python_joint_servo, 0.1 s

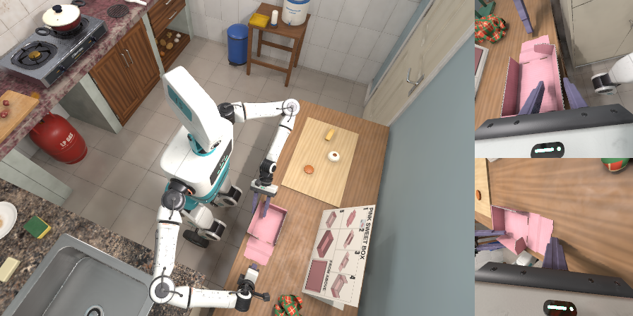R joints 75 70 -93 91 -58 64 7, 439 -286 28, -1 59 -81, 1 -81 -59, 0. L joints 92 35 -121 124 -131 24 17, 360 -34 34, 14 -67 -73, -98 -2 -18, 50. Torso joints 315. Base. Camera 424 -457 1356, -20 44 -87, 91 42 0
right.servo_j([1.302, 1.226, -1.615, 1.592, -1.011, 1.124, 0.115])
right.gripper.move(0.000)
left.servo_j([1.601, 0.616, -2.114, 2.163, -2.279, 0.425, 0.304])
left.gripper.move(0.050)
torso.move(0.315)
base.move(0.000, 0.000, 0.000)

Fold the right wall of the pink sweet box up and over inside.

right.servo_j([1.303, 1.226, -1.615, 1.593, -1.014, 1.122, 0.115])
left.servo_j([1.564, 0.610, -2.112, 2.132, -2.301, 0.416, 0.298])
left.gripper.move(0.016)
